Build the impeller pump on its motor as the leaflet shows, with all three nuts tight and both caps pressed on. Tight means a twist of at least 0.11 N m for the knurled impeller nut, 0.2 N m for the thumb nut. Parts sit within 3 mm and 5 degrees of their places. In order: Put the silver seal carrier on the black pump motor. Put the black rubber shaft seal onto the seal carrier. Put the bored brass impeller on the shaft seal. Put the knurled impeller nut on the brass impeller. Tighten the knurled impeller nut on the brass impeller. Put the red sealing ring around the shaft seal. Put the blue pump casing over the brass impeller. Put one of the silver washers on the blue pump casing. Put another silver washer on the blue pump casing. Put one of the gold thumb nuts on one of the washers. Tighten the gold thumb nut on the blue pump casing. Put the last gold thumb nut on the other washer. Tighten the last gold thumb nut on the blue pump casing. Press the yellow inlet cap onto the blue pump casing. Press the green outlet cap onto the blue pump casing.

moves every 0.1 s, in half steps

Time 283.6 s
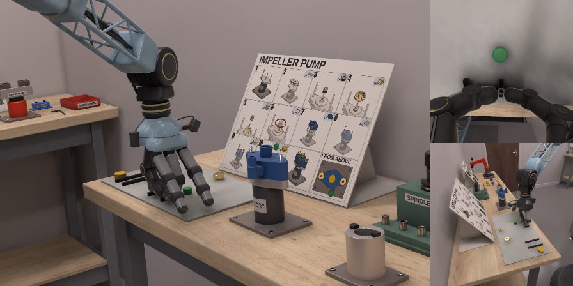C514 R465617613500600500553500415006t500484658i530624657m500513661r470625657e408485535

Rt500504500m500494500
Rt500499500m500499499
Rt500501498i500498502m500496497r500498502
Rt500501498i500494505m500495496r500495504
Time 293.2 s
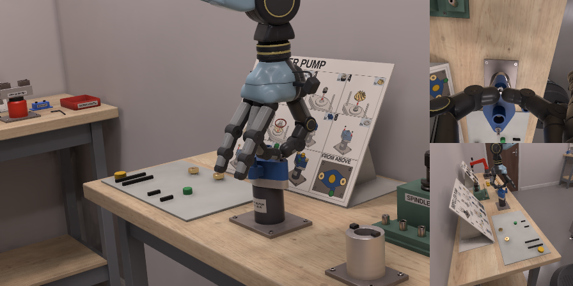C514 R522586561500600500416500446001t500486658i530609669m500510660r470608669e415477542

Rr500501499
Rt500498500m500502500
Rt500498500
Rt500496500i500503498m500504500r500503499
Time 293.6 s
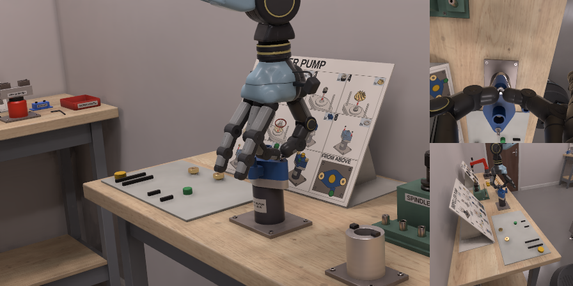C514 R522586561500600500416500446004t500484658i530609669m500512660r470609668e415477542

Rt500493500i500509494m500507500r500508495
Rt500491500i500512491m500510500r500511492
Rt500492500i500510492m500509500r500510492
Rt500495500r500507494
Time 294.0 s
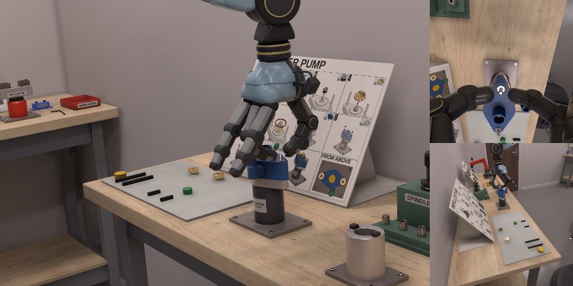C514 R522586561500600500416500446022t500476658i530619662m500521660r470620661e415477542

Ri500505496
Ri500505496r500502498
Ri500504496
Rr500501499
